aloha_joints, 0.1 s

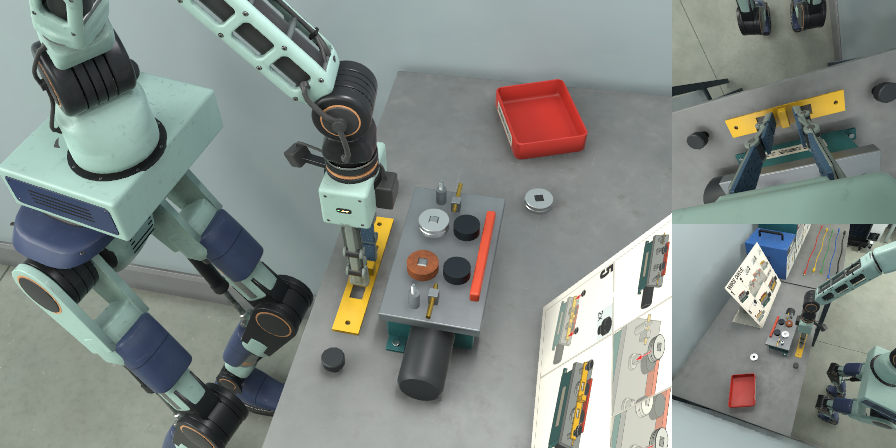R joints 31 26 33 121 -21 40 7, 435 -15 28, 0 0 -100, -18 98 0, 32. Torso joints 330. Camera 772 -605 862, -36 57 -74, 89 44 -10
[0.534, 0.445, 0.579, 2.107, -0.375, 0.693, 0.118, 0.24, 0.330]

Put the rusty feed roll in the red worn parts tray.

[0.553, 0.412, 0.600, 2.097, -0.343, 0.730, 0.092, 0.24, 0.330]
